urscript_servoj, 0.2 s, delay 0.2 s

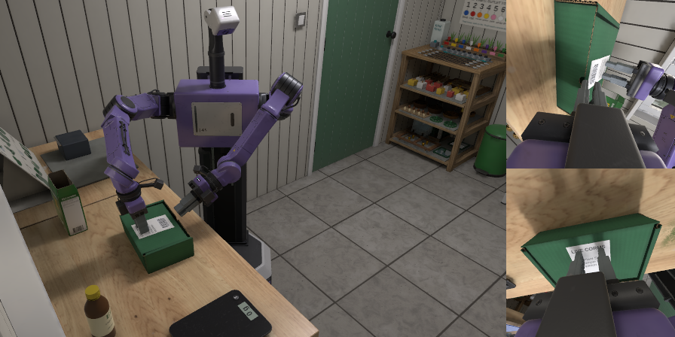R joints 113 17 45 49 -11 -97 104, 644 -201 89, -7 12 -99, -84 -54 0, 28. L joints 129 5 35 99 -61 20 95, 575 -92 98, 47 -75 -47, 25 -39 88, 10. Torso joints 706. Base. Camera 1636 138 904, -85 0 -52, 0 100 1
servoj([1.9653, 0.2996, 0.7833, 0.8565, -0.1876, -1.6925, 1.8236]) # right
rq_move(179) # right
servoj([2.2478, 0.0956, 0.6088, 1.7360, -1.0627, 0.3407, 1.6595]) # left
rq_move(227) # left
set_torso([0.706])
set_base([0.000, 0.000, 0.0000])

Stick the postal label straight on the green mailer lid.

servoj([1.9737, 0.3005, 0.7881, 0.8913, -0.1681, -1.6866, 1.8430]) # right
servoj([2.1838, 0.0620, 0.5546, 1.7371, -1.0383, 0.4432, 1.5618]) # left
set_base([0.000, 0.000, 0.0004])
